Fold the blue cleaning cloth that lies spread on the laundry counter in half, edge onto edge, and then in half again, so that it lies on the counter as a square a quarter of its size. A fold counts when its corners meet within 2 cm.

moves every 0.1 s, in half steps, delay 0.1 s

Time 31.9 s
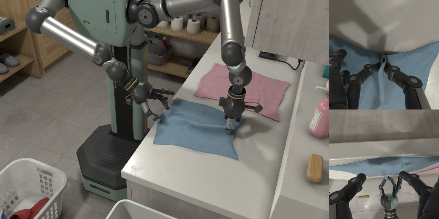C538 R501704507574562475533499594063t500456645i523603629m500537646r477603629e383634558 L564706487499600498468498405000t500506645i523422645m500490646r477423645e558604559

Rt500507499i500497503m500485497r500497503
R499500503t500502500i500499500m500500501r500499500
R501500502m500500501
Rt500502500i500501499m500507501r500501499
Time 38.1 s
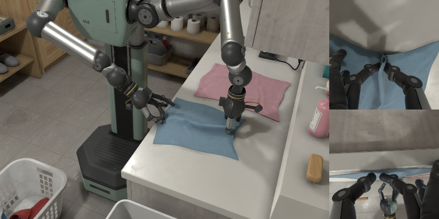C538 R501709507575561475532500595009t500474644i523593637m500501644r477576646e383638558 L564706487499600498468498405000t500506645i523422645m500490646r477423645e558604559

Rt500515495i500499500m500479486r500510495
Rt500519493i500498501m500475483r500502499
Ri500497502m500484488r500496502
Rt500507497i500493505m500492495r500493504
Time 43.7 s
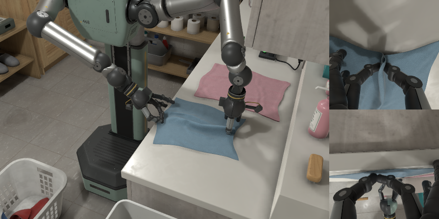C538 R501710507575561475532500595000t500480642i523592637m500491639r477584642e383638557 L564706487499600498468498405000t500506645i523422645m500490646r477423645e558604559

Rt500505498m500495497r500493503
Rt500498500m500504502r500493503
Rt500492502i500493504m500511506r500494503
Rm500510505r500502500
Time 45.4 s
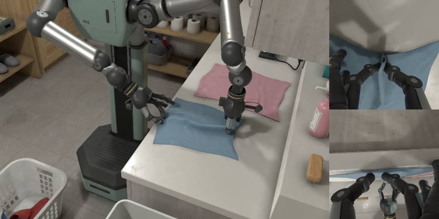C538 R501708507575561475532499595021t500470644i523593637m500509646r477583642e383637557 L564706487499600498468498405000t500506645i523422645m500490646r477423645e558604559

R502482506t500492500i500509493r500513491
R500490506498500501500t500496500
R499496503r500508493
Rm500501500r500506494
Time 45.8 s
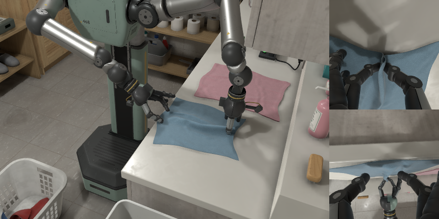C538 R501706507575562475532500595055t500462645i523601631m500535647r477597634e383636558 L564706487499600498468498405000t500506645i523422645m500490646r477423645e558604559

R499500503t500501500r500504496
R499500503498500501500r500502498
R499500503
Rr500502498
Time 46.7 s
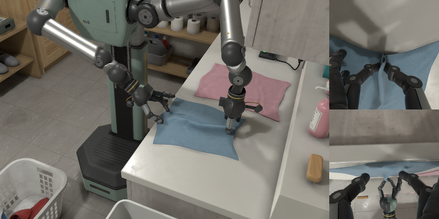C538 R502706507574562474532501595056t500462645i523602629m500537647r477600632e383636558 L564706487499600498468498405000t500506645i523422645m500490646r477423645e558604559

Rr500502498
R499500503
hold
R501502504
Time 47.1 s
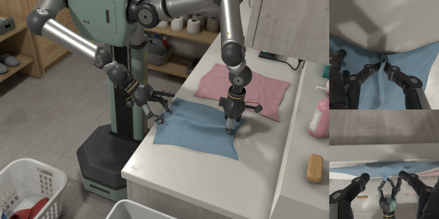C538 R502707507574562474532502595056t500462645i523602629m500537647r477602629e384636558 L564706487499600498468498405000t500506645i523422645m500490646r477423645e558604559

R501506504
R499512503
R499516503
R499514503
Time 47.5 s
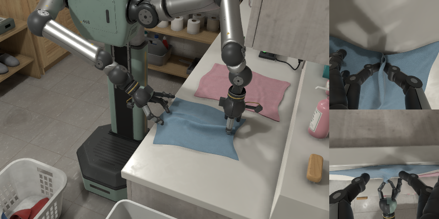C538 R502709507574562474532502595056t500462645i523602629m500537647r477602629e384638558 L564706487499600498468498405000t500506645i523422645m500490646r477423645e558604559

hold
R497506503498500501500
hold
hold
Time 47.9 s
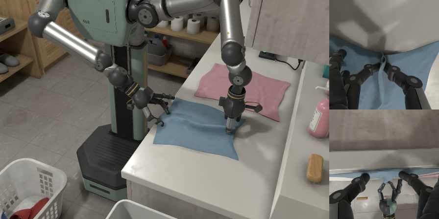C538 R502709507575561474531502595056t500462645i523602629m500536647r477602629e384638558 L564706487499600498468498405000t500506645i523422645m500490646r477423645e558604559

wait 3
Rt500503500m500497500
Rt500505500m500495500
hold
Rt500505500
Rt500505500m500495500
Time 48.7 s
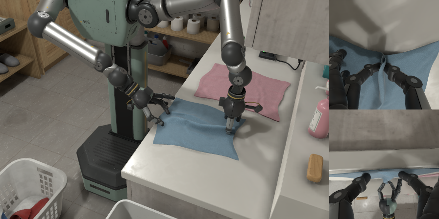C538 R502709507575561474531502595052t500465645i523602629m500536647r477602629e384639558 L564706487499600498468498405000t500506645i523422645m500490646r477423645e558604559

hold
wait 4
Rt500505499m500494499
Rt500513497i500496504m500480496r500495504
Rt500521493i500494505m500468490r500494505
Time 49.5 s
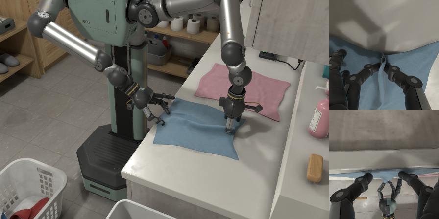C538 R502710507575561474532502595042t500471645i523602630m500531646r477602630e384638558 L564706487499600498468498405000t500506645i523422645m500490646r477423645e558604559

Rt500523493i500494505m500469490r500494505
Rt500495502i500502498m500509504r500504497
Rt500485504m500520507
Rt500479506i500504496
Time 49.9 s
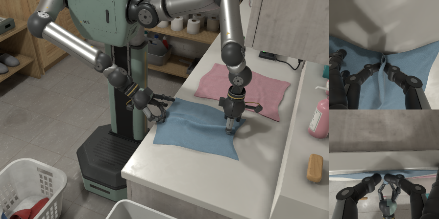C538 R502710507575561474531502595012t500484641i523600631m500514643r477600631e384638558 L564706487499600498468498405000t500506645i523422645m500490646r477423645e558604559

Rt500481504i500502498m500511502
Rt500485502m500507501
Rt500488501m500505501
R499498503500500500500t500491501m500505501
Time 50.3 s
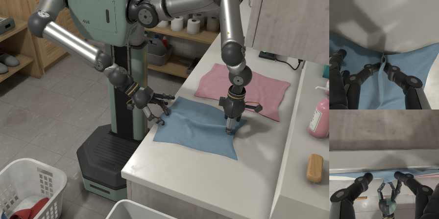C538 R502710507575561474531503595042t500467645i523603629m500527646r477603629e384638558 L564706487499600498468498405000t500506645i523422645m500490646r477423645e558604559

hold
Rt500502500
Rt500507499
Rt500508499m500502501
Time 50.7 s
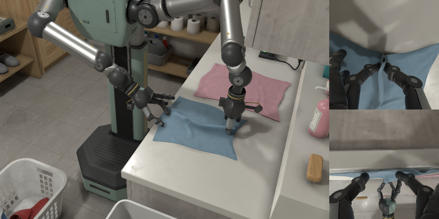C538 R502709507575561474531502595049t500463646i523603629m500530647r477603629e384638558 L564706487499600498468498405000t500506645i523422645m500490646r477423645e558604559

R499500503t500507499
Rm500501501
hold
Rm500500501
R499498503t500498500m500503500
R499488503t500494500m500507500
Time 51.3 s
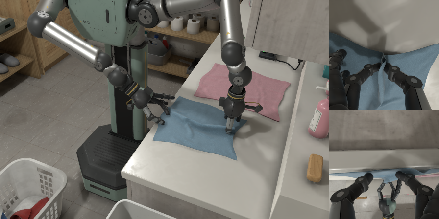C538 R502709507575561474531502595043t500469645i523603629m500530647r477603629e384638558 L564706487499600498468498405000t500506645i523422645m500490646r477423645e558604559

R497476503501498502500t500491500m500511499
R496466506m500507499 L496498506
R496466508m500503500 L492498507
R499476509500502500500m500499500 L487498511
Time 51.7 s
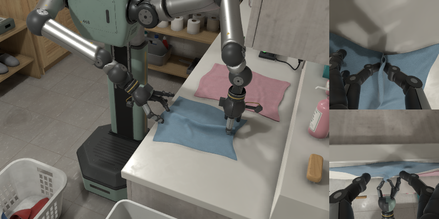C538 R502704508575562475530502595059t500462645i523603629m500539647r477603629e383634558 L564706488499600498468498405000t500506645i523422645m500490646r477423645e558604559

R502486510501504502500m500499500 L483498513
R501492515503504501500 L481500513
R500496517 L483500513
R498498511 L485498510
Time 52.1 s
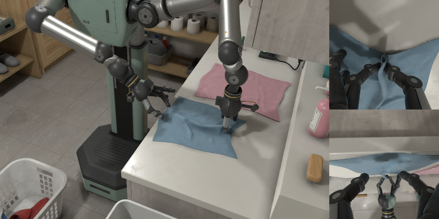C538 R502702510573563474533501595059t500461645i523603629m500538647r477603629e382633558 L560707490499600498468498405000t500506645i523422645m500490646r477423645e559604561

L488498509
L492500507
hold
hold
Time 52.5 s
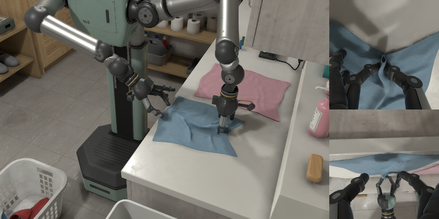C538 R502702510574563474533501595059t500461645i523603629m500538647r477603629e382633558 L558707491499600498468498405000t500506645i523422645m500490646r477423645e559604562

hold
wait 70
R510496509503506497500
R520496518508512493500
R528496524509514490500
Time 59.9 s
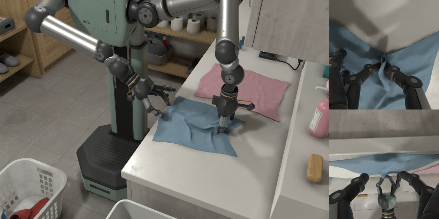C538 R503702511574562473535499594060t500461645i523603629m500538647r477603629e383634558 L558707491499600498468498405000t500506645i523422645m500490646r477423645e559604562

R533498524510514488500
R533504526510516488500
R531510525510514488500e520526501
R522516519507510491500e518524502
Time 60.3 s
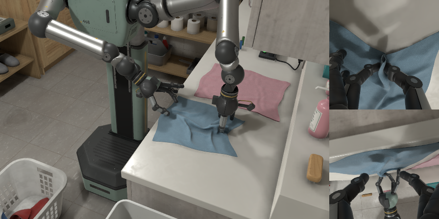C538 R511703516576558469545488588060t500461645i523603629m500538647r477603629e386640558 L558707491499600498468498405000t500506645i523422645m500490646r477423645e559604562

R511522511504506494500
R505522507
R499518503
R499510503
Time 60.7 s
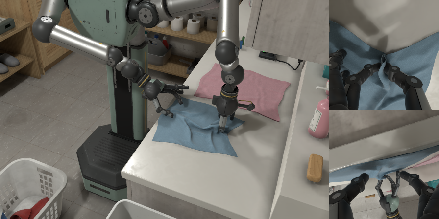C538 R513707518577556468548483586060t500461645i523603629m500538647r477603629e387645558 L558707491499600498468498405000t500506645i523422645m500490646r477423645e559604562

R497504503
R494502507
R488502507t500499500
R482502509
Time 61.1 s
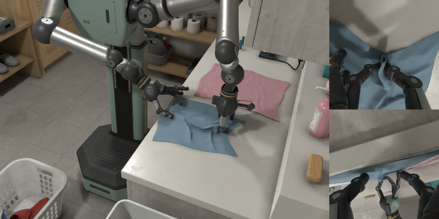C538 R513708518577555468548484586059t500461645i523603629m500538647r477603629e386645558 L559707491499600498468498405000t500506645i523422645m500490646r477423645e559604562

R478502510 L499496503
R478502510t500498500
R478502510
R480502510
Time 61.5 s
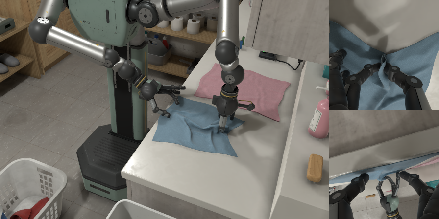C538 R509708520577555468548484586059t500461645i523603629m500538647r477603629e382645558 L558707491499600498468498405000t500506645i523422645m500490646r477423645e559604562

R484502508
Rt500498500
hold
hold
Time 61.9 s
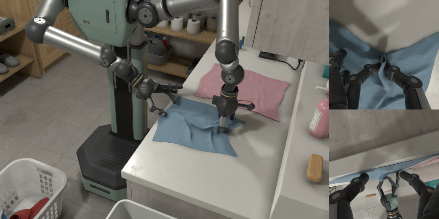C538 R507708521577555468548484586060t500460645i523603629m500538647r477603629e380645558 L559707491499600498468498405000t500506645i523422645m500490646r477423645e559604562

hold
Rt500498500
hold
hold
hold
hold
hold
hold
hold
hold
hold
Rt500497501
hold
hold
hold
Rt500498500
hold
hold
hold
hold
hold
hold
hold
hold
hold
Rt500497500
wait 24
Rt500498499
hold
hold
hold
hold
Rt500498501
hold
hold
hold
R496502501
hold
Rt500498501
hold
hold
hold
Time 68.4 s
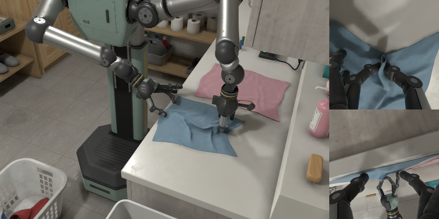C538 R507708521577555468548484586060t500461645i523603629m500538647r477603629e380644558 L559707491499600498468498405000t500506645i523422645m500490646r477423645e559604562

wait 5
R496492501t500499500m500499500 L505498502
R493478503t500504500m500495500 L513500500500502500500
R478466504499498503500t500508500m500492500 L515500501500504500500
R461464504496496508500t500512500m500490500 L513498501
R451468499494492513500t500503499i500499501m500495499r500499500 L515496501500502500500
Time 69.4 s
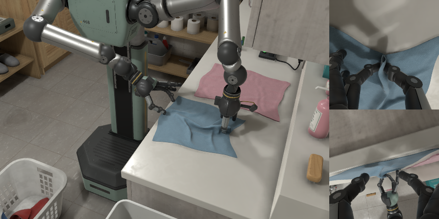C538 R504703521576557468547485587051t500464645i523603629m500533647r477603629e376639558 L561707490499600499466498406000t500506645i523422645m500490646r477423645e559604561

R450478497494488517500t500511497i500496503m500484496r500497502 L515498499500504500500
R453488494494488519500t500502500i500500501m500498500r500500499 L515500499
R457496495494488519500t500503500m500497500r500501499 L513502500497502499500
R462498495496488517500t500510498i500498502m500488497r500499502 L508508504
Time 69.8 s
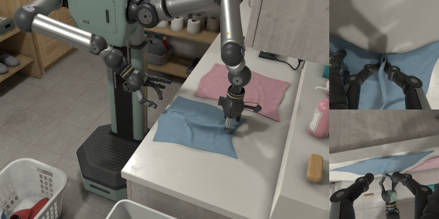C538 R493700520571565472542495591034t500472644i523601630m500523645r477601630e371630558 L565707489499600498465498406000t500506645i523422645m500490646r477423645e559604560

R470498499497490514500t500501500i500501499m500500501r500501500 L501510504
R483500500496494508500i500501499m500504502 L499506503
Rr500501499
Rm500505501
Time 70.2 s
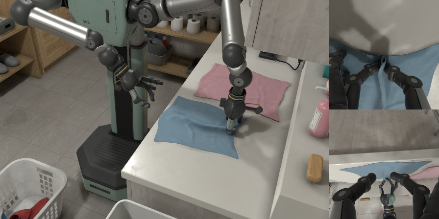C538 R488700519567569474536500593029t500475644i523602630m500521646r477602630e370627559 L565709489499600498464498407000t500506645i523422645m500490646r477423645e559605560

Rm500502500
Rr500502498
hold
Lt500483490i500498499m500527485r500497499
Lt500503498i500489494m500507496r500489494
Lt500520501i500483490m500482501r500484491
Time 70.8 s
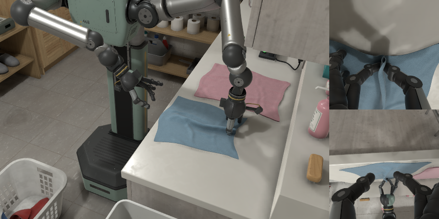C538 R488700519567569474536500593035t500473644i523602629m500526647r477600631e370627559 L565709489499600498464498407000t500506645i523422645m500490646r477422645e559605560

Lt500532501i500481488m500472501r500482489
Lt500535500i500484489m500470501r500484489
Lt500531498m500474500r500490492
R498498501 Lt500514499m500480500
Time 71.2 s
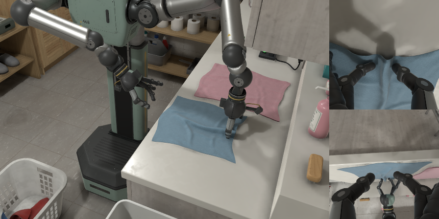C538 R488700519567569474536500593035t500473644i523602629m500526647r477601631e370627559 L565708489499600497464497407040t500530646i523402633m500472646r477402633e559605560

Lt500502500m500485500
Lr500497498
Lt500496501
Lm500497501r500498498
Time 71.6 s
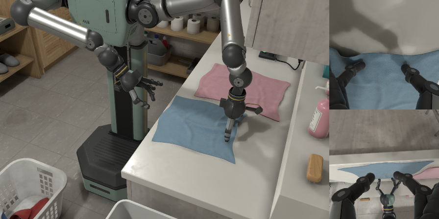C538 R488700519567569474536500593035t500473644i523602629m500526647r477601631e370627559 L565709489500600498464498407070t500542645i523397629m500454645r477399630e559605560

Lm500500501
Lt500499500m500502502
Lm500503502
Lm500504502
Lm500505502
Lm500506501
Lm500507501
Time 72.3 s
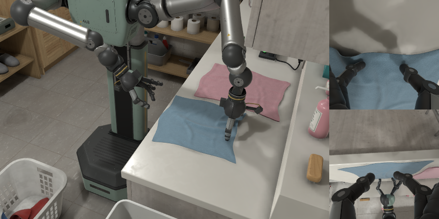C538 R488700519567569474536500593035t500473644i523602629m500526647r477601631e370627559 L566708489500600499464499407066t500540645i523397629m500456647r477397629e559605560

Lm500508501
Lm500508500
Lm500508500
Lm500507500
Lm500506500
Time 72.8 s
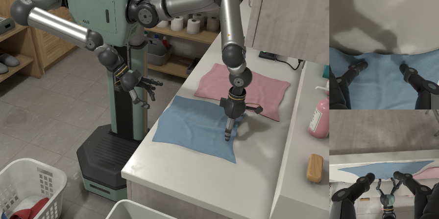C538 R488700519567569474536500593035t500473644i523602629m500526647r477601631e370627559 L566708489500600499464499407060t500540645i523397629m500462647r477397629e559605560

hold
R499498503
Lm500502501
Lm500501501
hold
L499494503m500500501
L499476503m500499501
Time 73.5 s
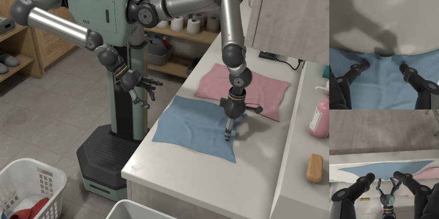C538 R488700519567569474536500593035t500473644i523602629m500526647r477601631e370627559 L566708489500600498464498407057t500540645i523397629m500465647r477397629e559605560

L489458506m500498500
L475448514500500500500
L453452522m500498499
L431462528
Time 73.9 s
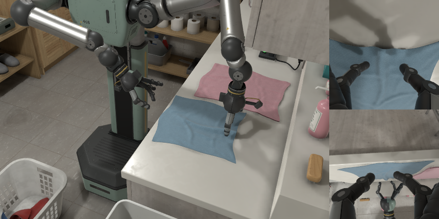C538 R488700519567570474536500593035t500473644i523602629m500526647r477601631e370627559 L563701490500600498464498407059t500540645i523397629m500463647r477397629e558601562

L420476532
L417484535
L415492536
L415496536
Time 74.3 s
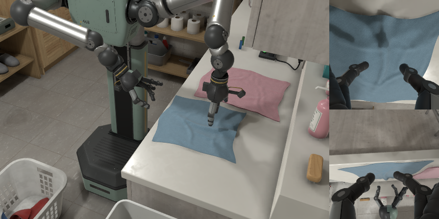C538 R488700519567569474536500593035t500473644i523602629m500526647r477601631e370627559 L545695497500600498464498407060t500540645i523397629m500462646r477397629e558596569

L415500536
L413506537
L423510533
L438512528
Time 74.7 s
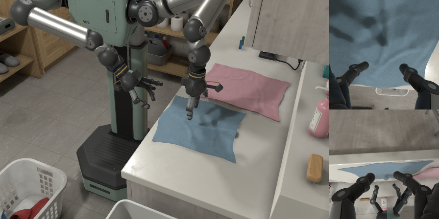C538 R488700519567569474536500593035t500473644i523602629m500526647r477601631e370627559 L526696505500600498464498407060t500540645i523397629m500462646r477397629e559597568

L458510520
hold
hold
hold
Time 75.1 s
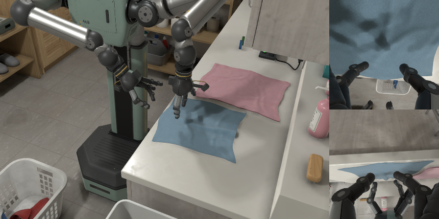C538 R488700519567569474536500593035t500473644i523602629m500526647r477601631e370627559 L520698508500600498464498407060t500540645i523397629m500462646r477397629e559598567

hold
L494516500500496500500
R499498503 L489534498500492500500
L493538498
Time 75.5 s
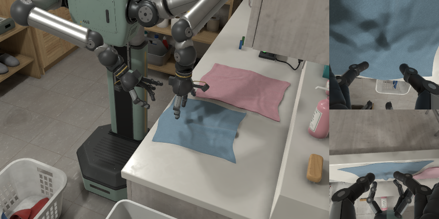C538 R488700519567569474536500593035t500473644i523602629m500526647r477601631e370627559 L519701507500600498466498406060t500540645i523397629m500462646r477397629e559601564

L498534501500498500500
L499528503
L500520504
L500510504
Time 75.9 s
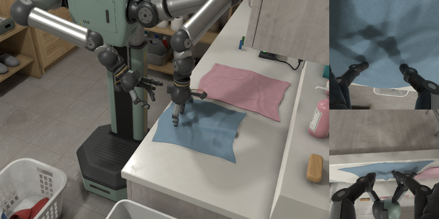C538 R488700519567569474536500593035t500473644i523602629m500526647r477601631e370627559 L518708507499600498468498405060t500540645i523397629m500462646r477397629e559604562

hold
L499504503m500499501
hold
Lt500498500m500501502
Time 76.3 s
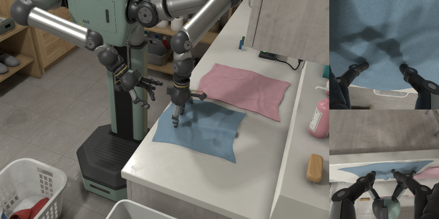C538 R488700519567569474536500593035t500473644i523602629m500526647r477601631e370627559 L518709507500600499468499405059t500540645i523397629m500463645r477397629e559605561

Lt500495500m500504501
hold
Lt500495500m500505501
Lt500495500
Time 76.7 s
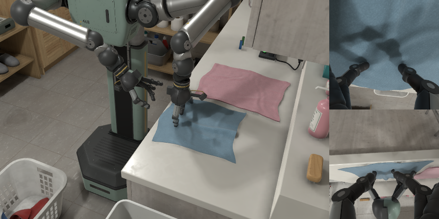C538 R488700519567569474536500593035t500473644i523602629m500526647r477601631e370627559 L518709507500600499468499405054t500536645i523397629m500464646r477397629e559605561

Lt500495500
Lt500495500m500504501
Lt500495500m500504501
Lt500494500m500505501
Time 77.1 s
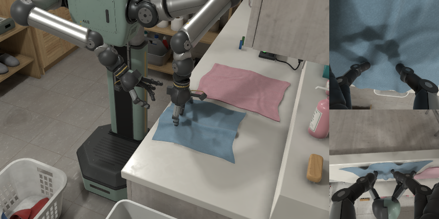C538 R488700519567569474536500593035t500473644i523602629m500526647r477601631e370627559 L518708507500600499468499405047t500531645i523397629m500466646r477397629e559605561

Lt500494500
Lt500494500
Lt500494500m500505501
Lt500494500
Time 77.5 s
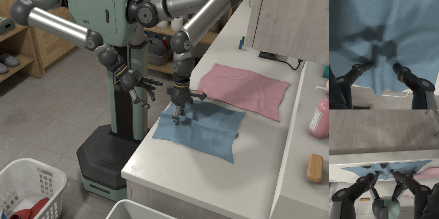C538 R488700519567569474536500593035t500473644i523602629m500526647r477601631e370627559 L518708507500600499468499405038t500525645i523397629m500469646r477397629e559605561

Lt500494500
Lt500494500m500505501
Lt500494500
Lt500494500m500505500
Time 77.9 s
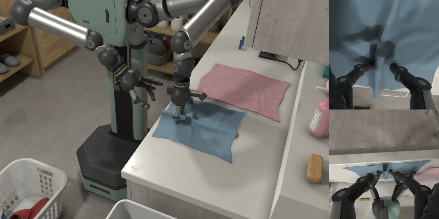C538 R488700519567569474536500593035t500473644i523602629m500526647r477601631e370627559 L518708507500600499468499405027t500518645i523397629m500473646r477397629e559605561

Lt500494500m500505500
Lt500495500
Lt500495500m500504501
Lt500495500m500504501
